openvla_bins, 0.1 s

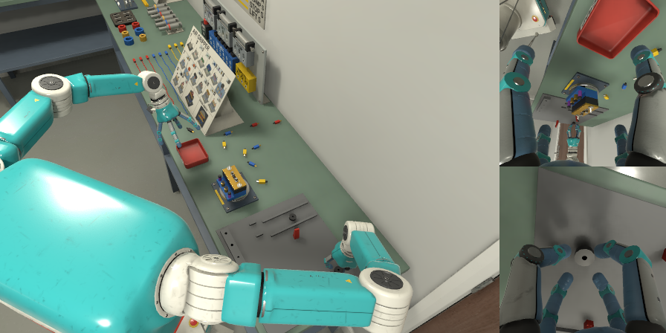R 285 316 1075, -3 63 77, -100 -5 0, 40, tips 0 -27 123, 27 0 123, 0 27 123, -26 0 123. L -255 -115 1232, 34 76 55, -15 -53 83, 126, tips 0 73 123, 73 0 123, 0 -73 123, -73 0 123. Base. Camera 1057, 3 -63 -77

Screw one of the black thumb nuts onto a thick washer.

128 130 131 128 128 128 82 128 128 128 128 128 128 128 128 128 128 128 128 128 128 128 128 128 128 255 128 128 128 128 128 128 128 128 128 128 128 128 128 128 128
